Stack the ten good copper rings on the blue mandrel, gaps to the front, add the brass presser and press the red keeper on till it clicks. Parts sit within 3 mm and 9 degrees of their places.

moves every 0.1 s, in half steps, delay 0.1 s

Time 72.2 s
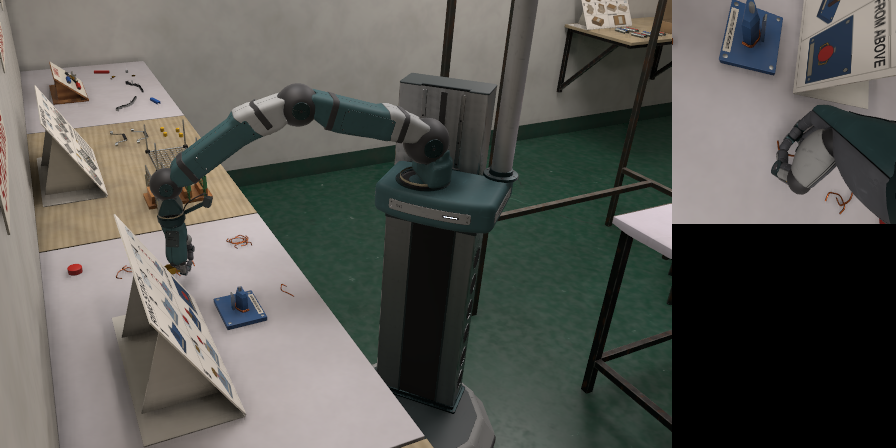C528 R412721605511578561497562421000t518539606i519552607m507545563e480620614

R543498497496430465500
R535500493493434465500
R503506488493448470500
R474512485494466479500
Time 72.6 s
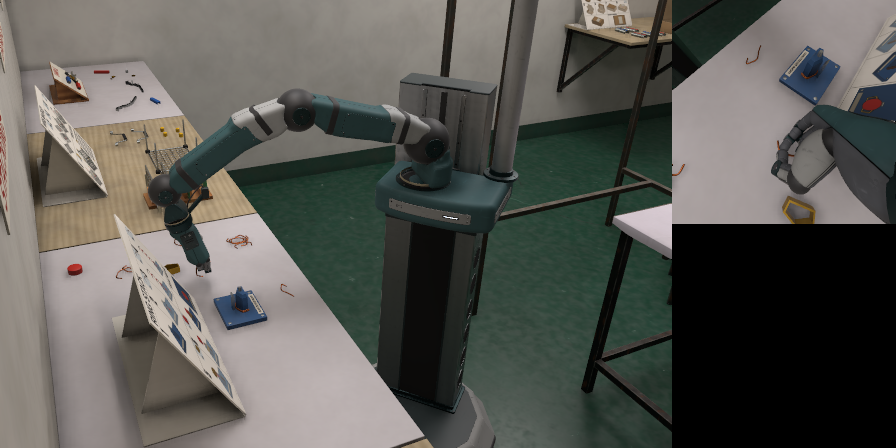C528 R420720604499579561548554431000t518539606i519552607m507545563e480623611

R465522487497484490500
R473524491
R485516494
Rt501506496i501495497
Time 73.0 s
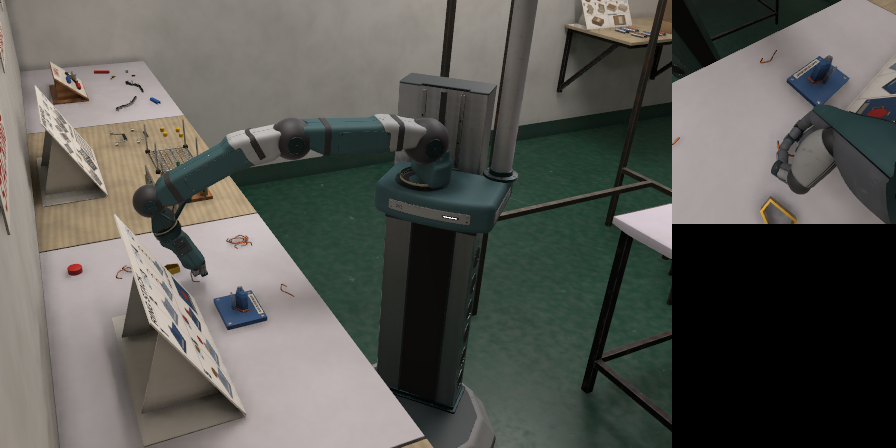C528 R415724602497581559564547439000t518539606i519552607m507545563e476640610

Rt501503498i501497499
R502500499
hold
R500500500i500497498
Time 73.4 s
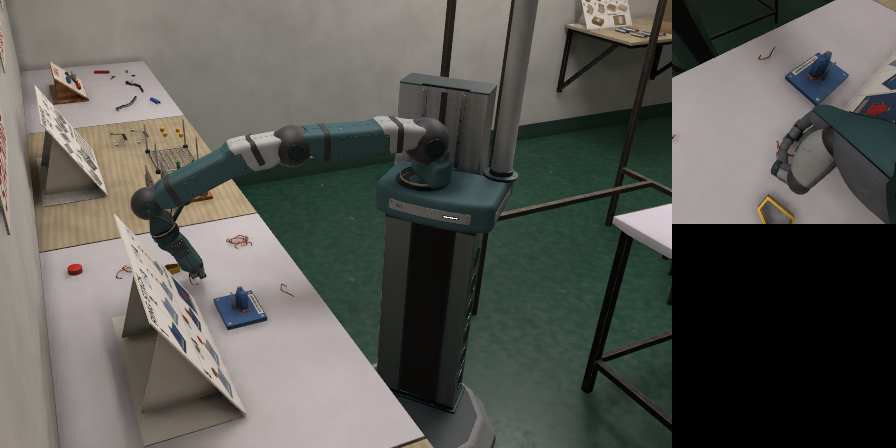C528 R414724602497581559563547439000t518539606i520552608m507545563e476643610

R500500500500498500500
R500504500496490498500
R500510497495482496500
R501512494494478495500
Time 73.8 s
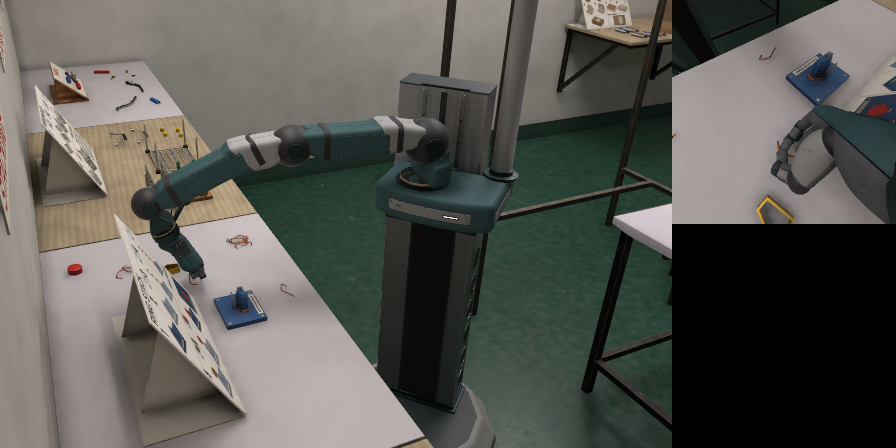C528 R414725602495581558565546440000t518538606i519552607m507545563e476643610

R501512494494480495500
R500510497495486496500
R502508499i500498499
R500504500t500501500i500499500
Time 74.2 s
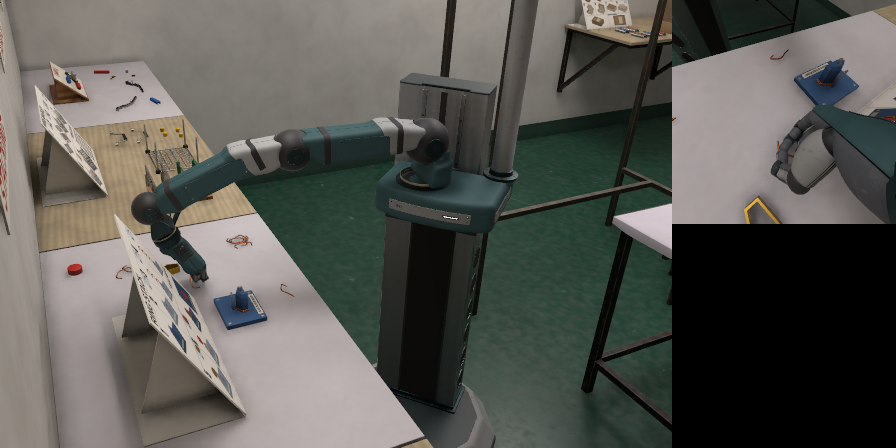C528 R414727601491584553574541447000t518538606i519552607m507545563e476646609

Rt500499500i500501500
Rt500497500i500503500
Rt500495500i499505500
Rt500497500i499506500m500500501
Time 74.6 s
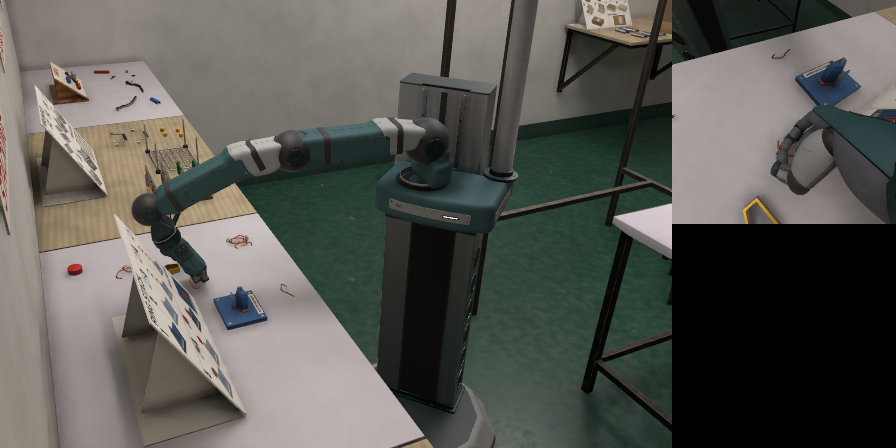C528 R414728601491584553575541448000t518537606i519553607m507545563e476646609

Rm500499505
Rm500499506
Ri500501500m500500506
Rm500500506
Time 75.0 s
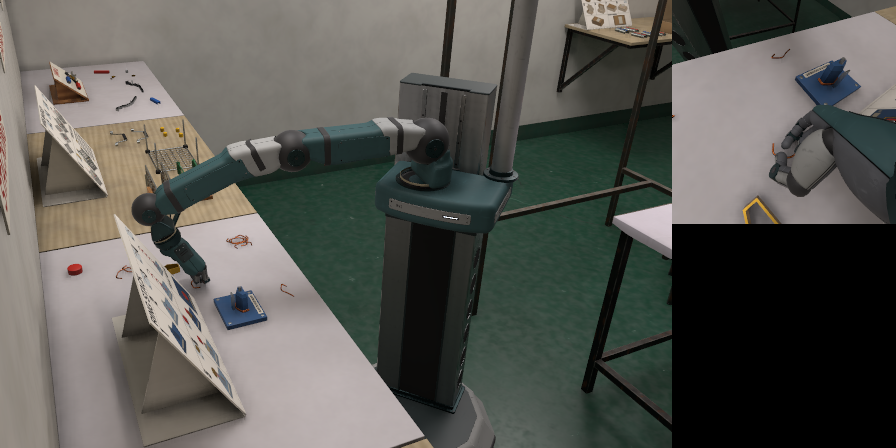C528 R414728601491584553574541448002t518534606i518559608m507544567e476646609

Rm500500505
Rm500499504
Rm499500502
hold
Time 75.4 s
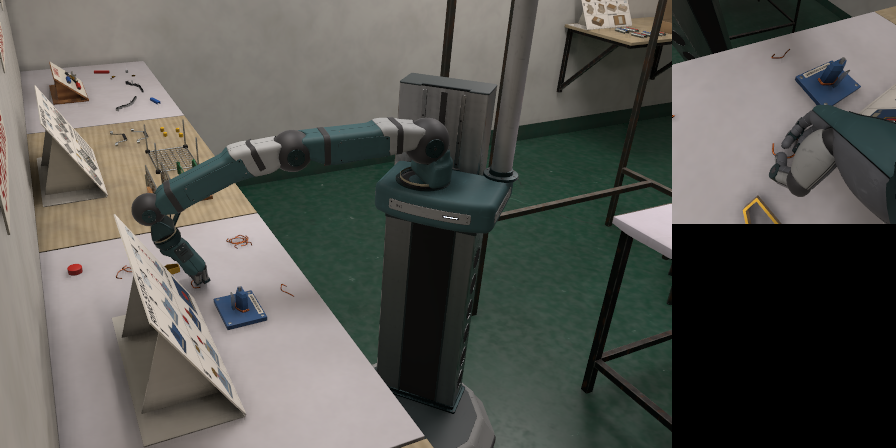C528 R414728601491584553574541448002t518534606i518560608m507543573e476646609

R500492500
R502482499
R504470499
R511466502
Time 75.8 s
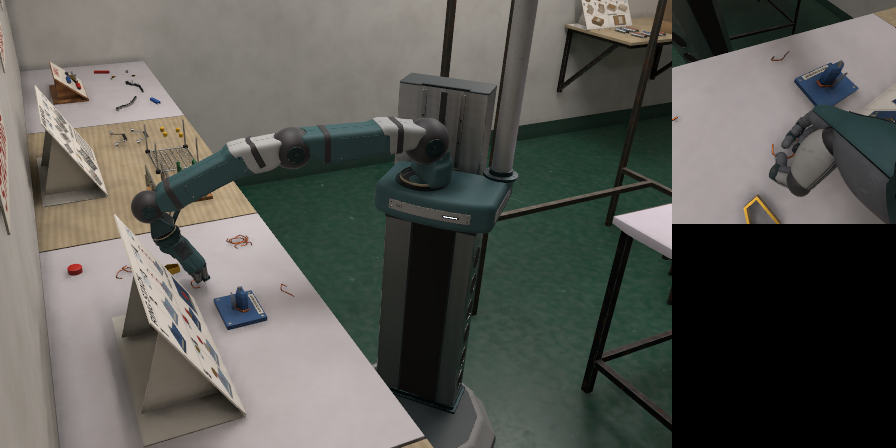C528 R414726600490584553574541448003t518534606i518560608m506544574e476644609

R530464507501504502500
R550470513502510506500
R542482513506532518500
R522496509511554527500
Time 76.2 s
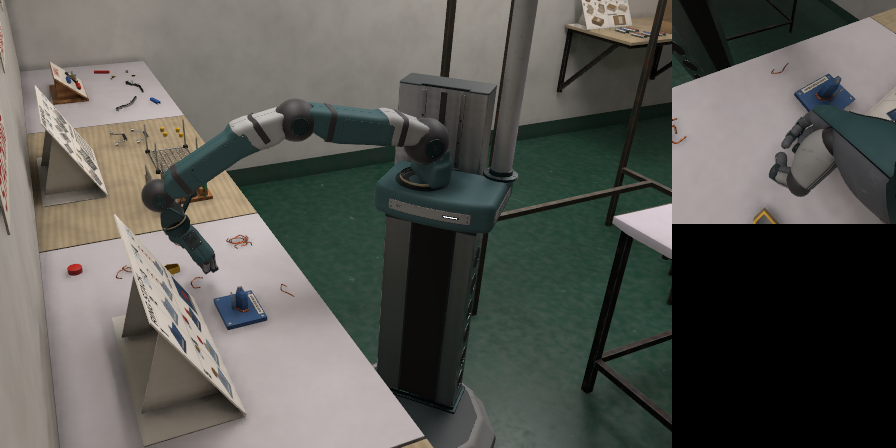C528 R421719602490583555570545444003t518534606i518560608m506544574e479627609

R499506506510566533500
R490506503507568532500
R487504502504570532500
R486506501500570533500
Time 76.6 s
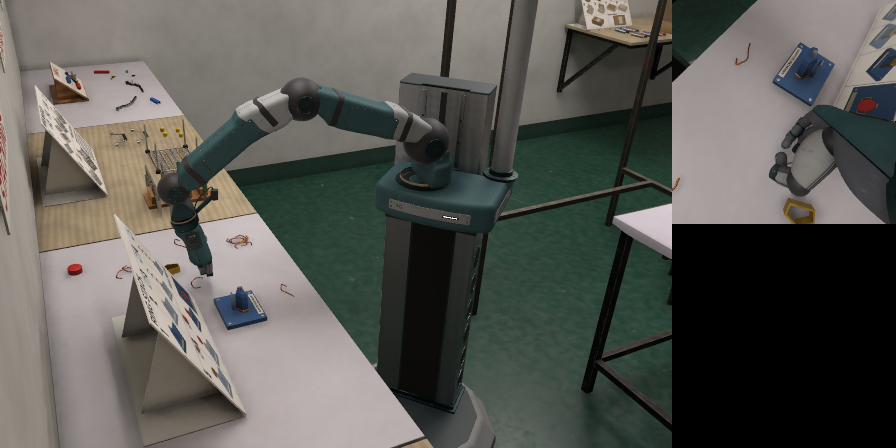C528 R421720603500578562527560425003t518534606i518560608m506544574e482615611

R486506501496570531500
R488506501493572530500
R490504503489572528500
R490504503486570528500
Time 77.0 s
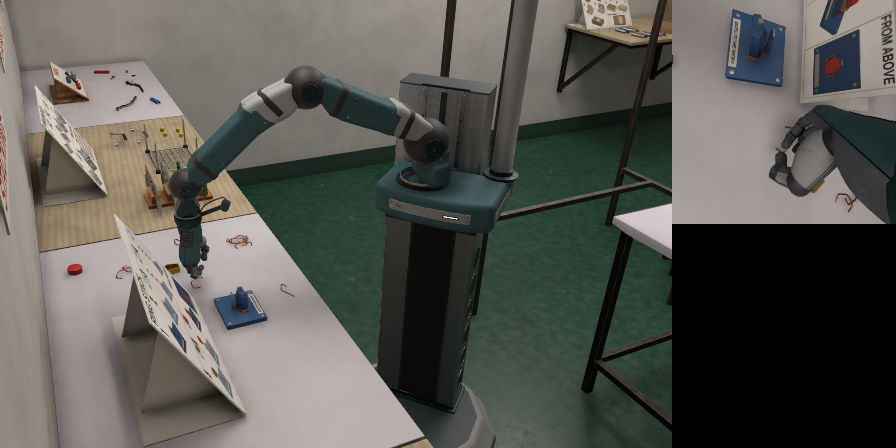C528 R419721603514582556473558423003t518534606i518560608m506544574e484609614

R490504503485570526500
R490506503479570526500
R491504502477568525500
R493506500474568525500
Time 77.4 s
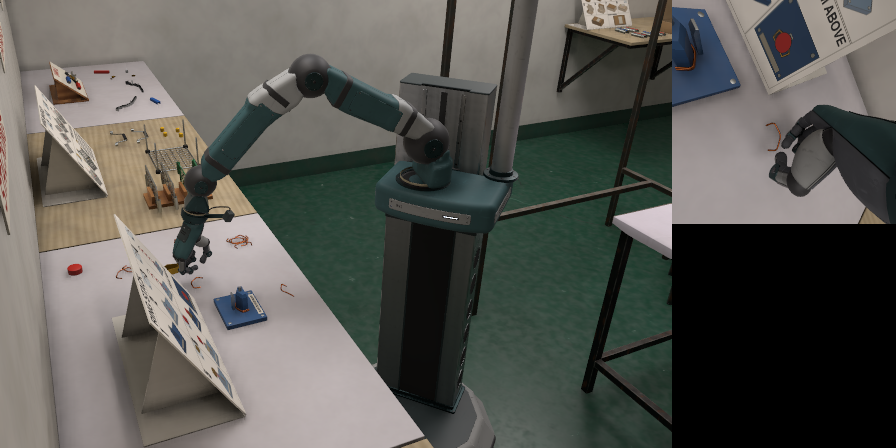C528 R417723603521591536429540442003t518534606i518560608m506544574e487603617

R491506502471568525500
R492508503468566524500
R492506503465564524500
R494508502462560523500
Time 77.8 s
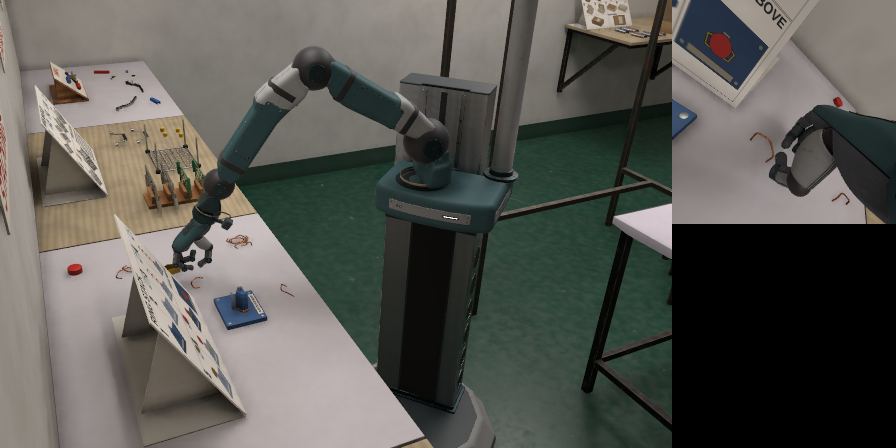C528 R415724602515599506404516477003t518534606i518560608m506544574e489600619

R494512502464552519500
R495516504468542517500
R497524502477528512500
R498530501486516508500
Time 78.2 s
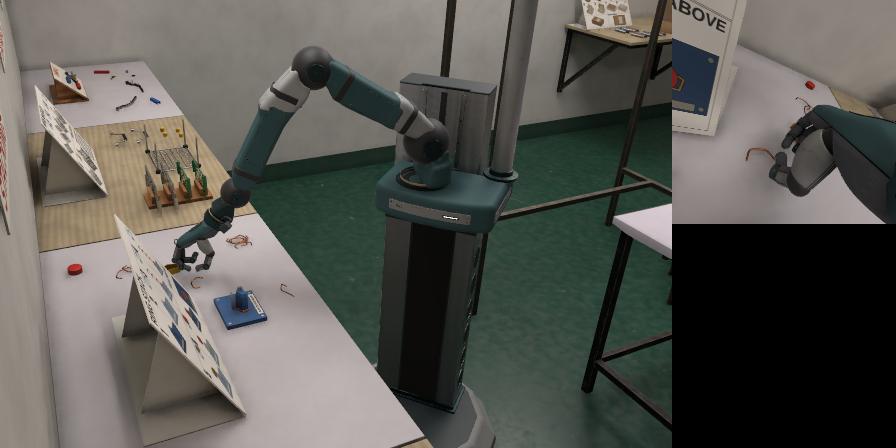C528 R414727601500598479401502510003t518534606i518560608m506544574e489600621

R500522500494508502500
hold
hold
hold
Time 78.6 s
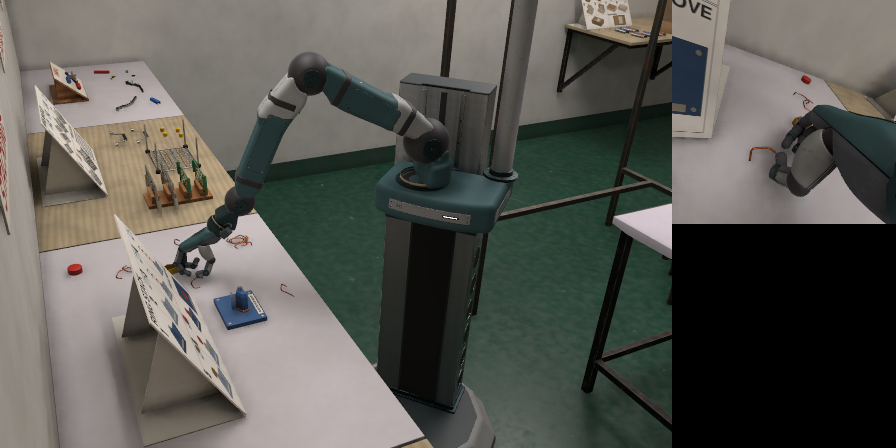C528 R413730601497597475401500515003t518534606i518560608m506544574e486603621

hold
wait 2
R501508502
R501516502
R501518502
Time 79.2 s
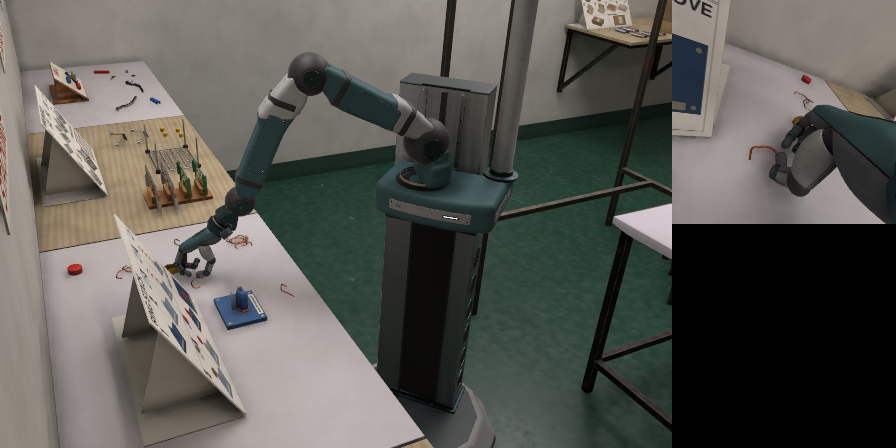C528 R414731601497597475401500515003t518534606i518560608m506544574e486603621

R500514500
R500508500
Rt499500501
R500506500500500500500i499501501
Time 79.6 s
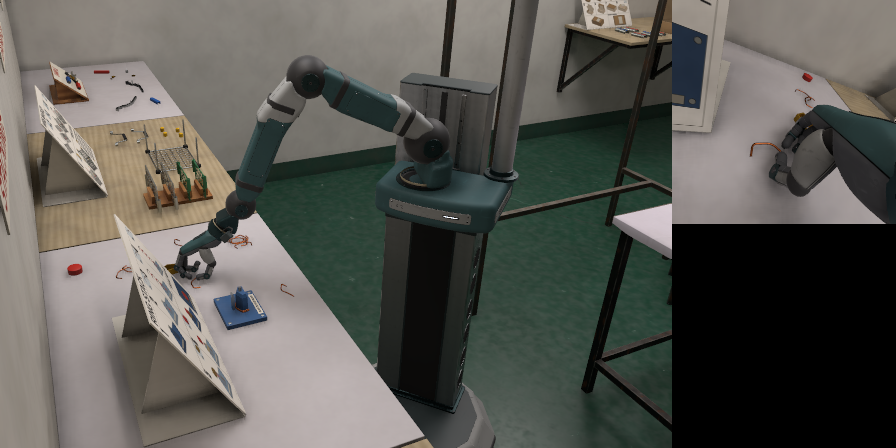C528 R413733601496597475401500515002t518534606i519559607m506544574e485605620

Rt499504501i500496501
hold
hold
Ri501495500
Rt500501500
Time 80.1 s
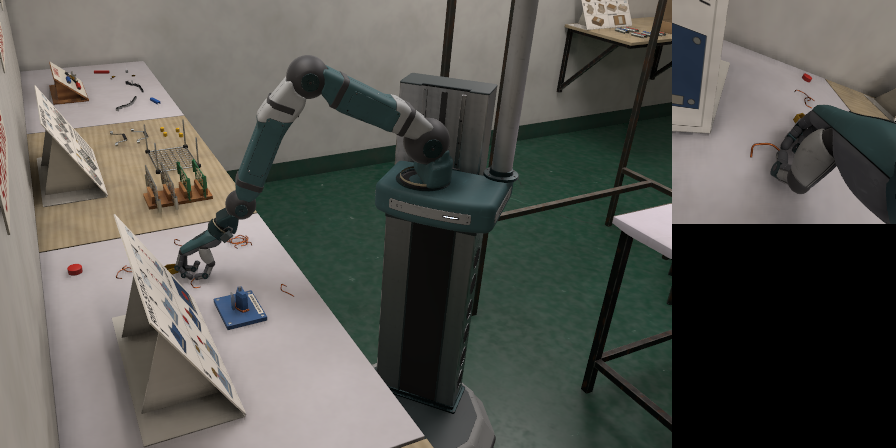C528 R413733602496597475401500515000t518538606i519556608m506544574e485605621

Rt500497500i501496500
Rt500503498i500496498m500500499
R502506499t501509495i501492495m501500497
Rt501514493i502488493
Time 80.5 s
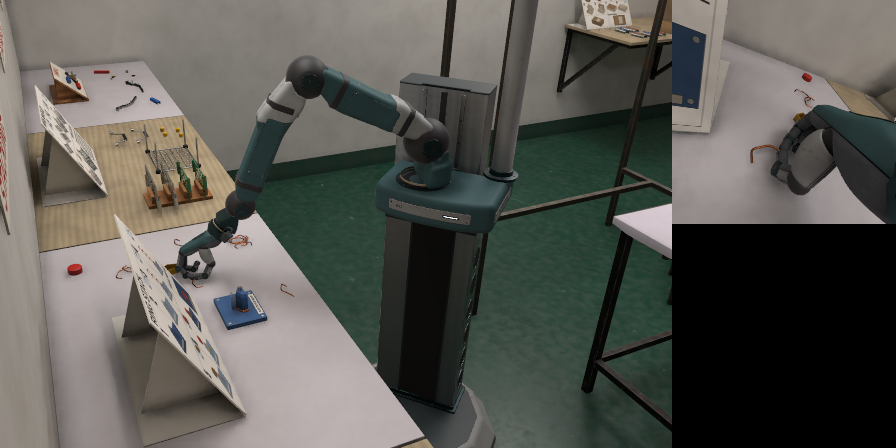C528 R413733602496597475401500515000t518538605i519552607m506544573e485605621

Rm500500497
Rm500500497
Ri503488492m500500497
Rm500500497
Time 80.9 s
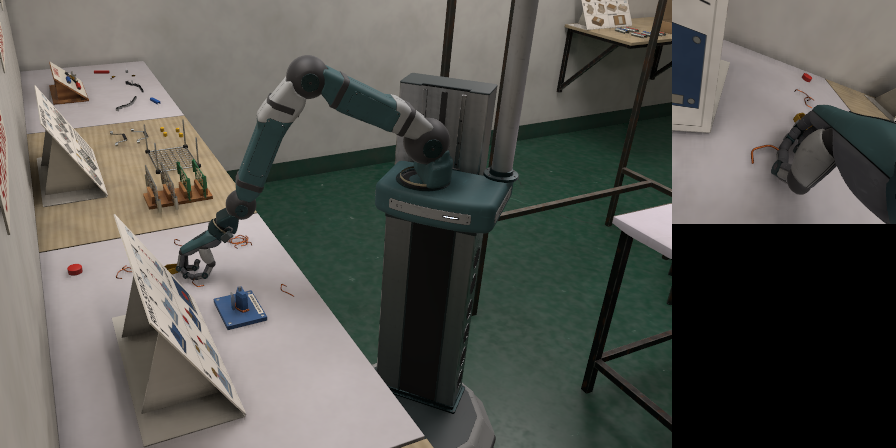C528 R413733602496597475401500515000t518539605i519552607m506544569e485605621

R502502499
R502496499t501511494i502490493m500500497
R502486499m500500497
R502472499t501509495i502492494m500500497
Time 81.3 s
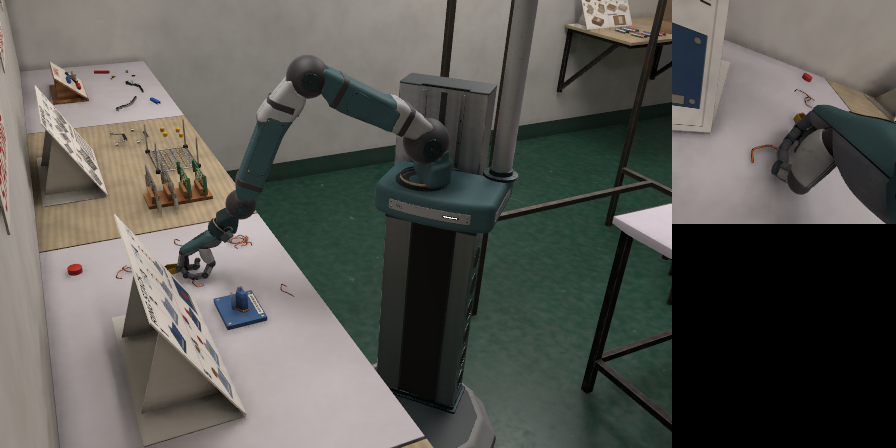C528 R414732601496597475401500515000t518539606i519552607m507544566e485605621

R505458496t500505498i500495497m500501497
R510446490500498503500t500503498i500496498
R523442475498494504500
R548446454498490507500
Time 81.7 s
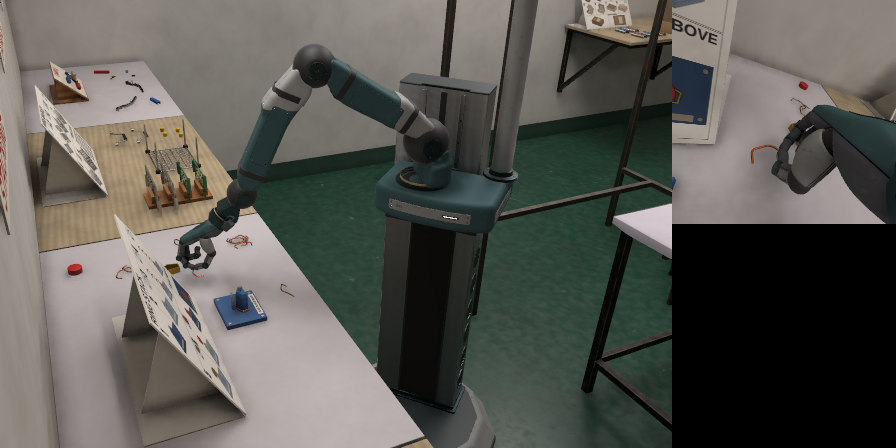C528 R415723600495597475401499514000t518539606i519552608m507545563e489599621

R566454435496486508500
R576462425494484509500t501505498i501496497
R576468422494484509500t500506497i501495496
R578470421494482509500t501507496i502494495
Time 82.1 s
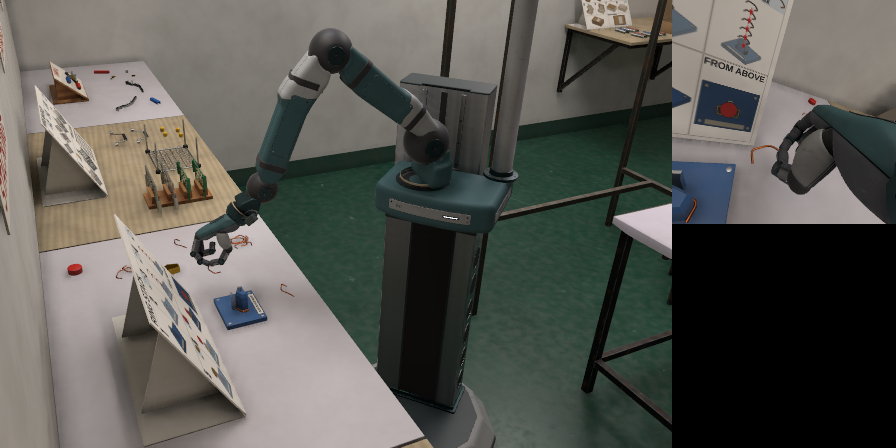C528 R428714587492596472400493505000t518539606i519552607m507545562e498589616

R572474426494482509500t501508496i502492495
R563486435493484508500t501508495i501491494
R545504451494488505500t501509495
R525522471
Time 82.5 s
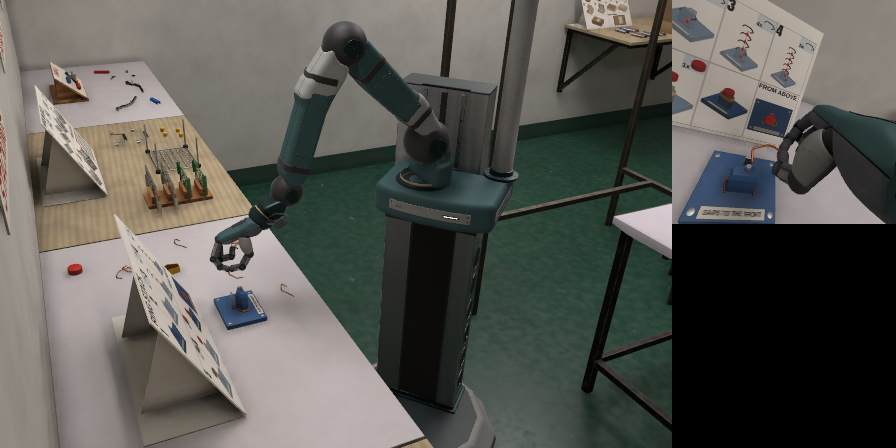C528 R442710574489594467401486494000t518539606i520552607m507545562e506584610

R512526486t501506497i500494496
Rt500503498i499496497
R502504496i500496498
hold
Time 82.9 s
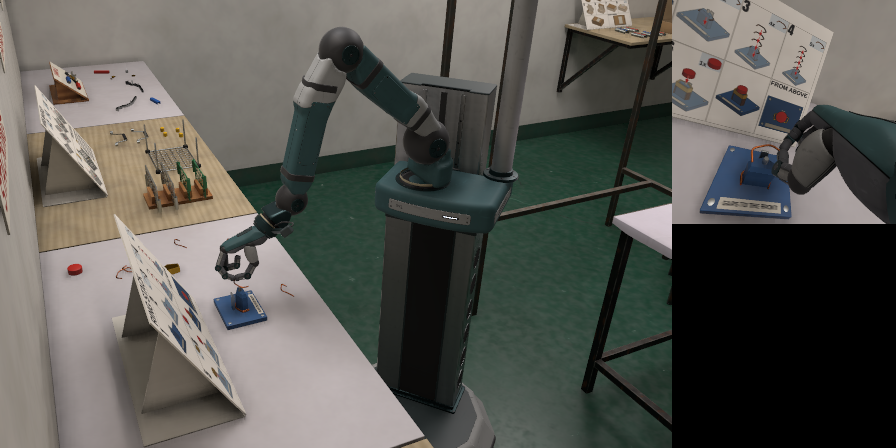C528 R444713571489593466401486492000t517539606i519552607m507545562e504586607

hold
hold
hold
hold
R500510503497508490500
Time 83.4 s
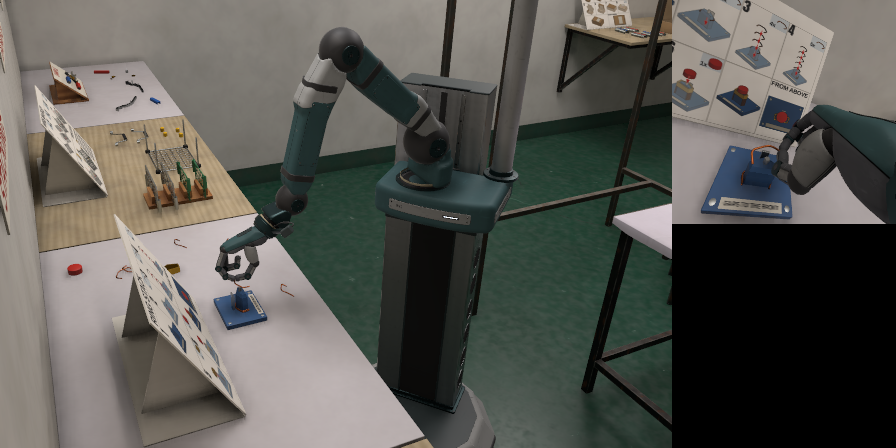C528 R444713571489593466401486492000t518539606i520552607m507545562e504586607

R502518506494514479500
R501520504495512484500
R501518502
R500512500
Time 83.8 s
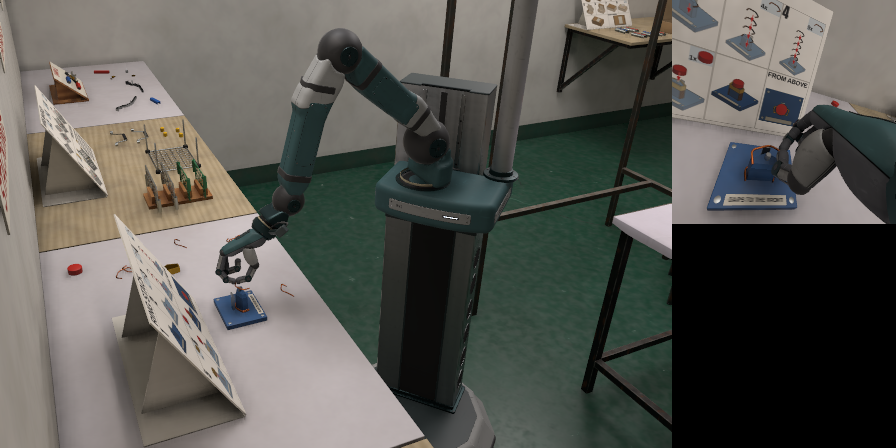C528 R444716571496593464400495499000t518539606i520552607m507545562e503587607

R500506500t501503499i500498498
Rt500501500i500499500
Rt500499500i500501500
Rt500496500i500503500
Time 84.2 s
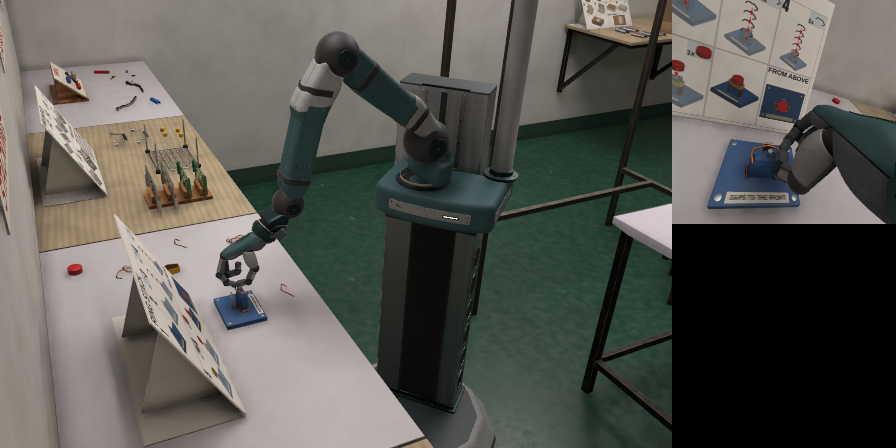C528 R445718571496593464400495499000t518539606i519552608m507545562e502589607

Rt500494500i500505500
Rt498481500i498518500m500499505
Rt499480500m500499506
Rt499482500i498512500m500501507
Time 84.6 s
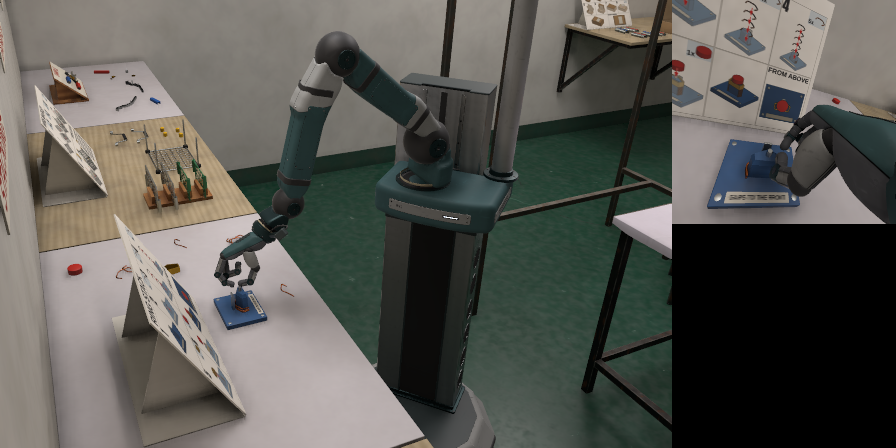C528 R445718571496593464400495499005t517532606i519559608m507544563e502589607

Rt500496500m500500506
Rt500503500m500500505
Rt501505500m500499504
Rt500504500
